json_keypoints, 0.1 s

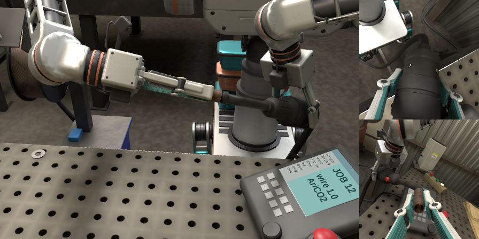R 584 -184 267, -10 96 -27, 74 25 63, 19. L 409 42 110, -13 30 -94, 60 78 17, 71. Camera 1189 -163 627, -82 -8 -57, -10 100 -1
{"right": {"points": [596.3, -299.1, 299.1, 569.6, -189.1, 254.8, 598.6, -179.1, 279.6]}, "left": {"points": [423.7, 5.6, 223.2, 436.3, 77.7, 117.7, 381.2, 6.7, 102.1]}}

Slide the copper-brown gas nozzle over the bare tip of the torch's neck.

{"right": {"points": [594.6, -291.4, 298.2, 571.3, -180.2, 256.6, 593.6, -172.5, 275.7]}, "left": {"points": [423.5, 4.4, 228.6, 433.0, 73.5, 122.8, 383.5, 10.4, 108.5]}}
